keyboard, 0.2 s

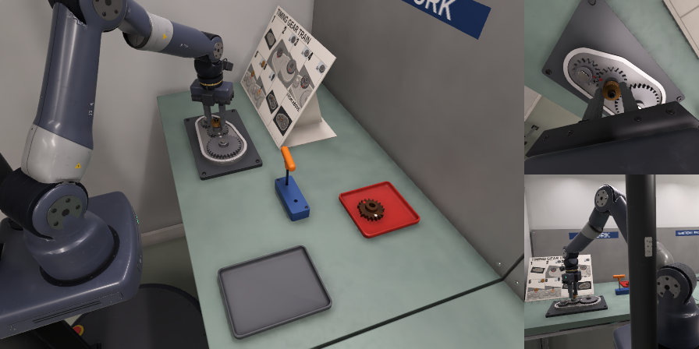R -149 595 853, 0 100 0, 98 0 -21, 31. Base. Camera 664, -1 69 72, 100 2 0

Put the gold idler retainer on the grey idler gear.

> f1 x31
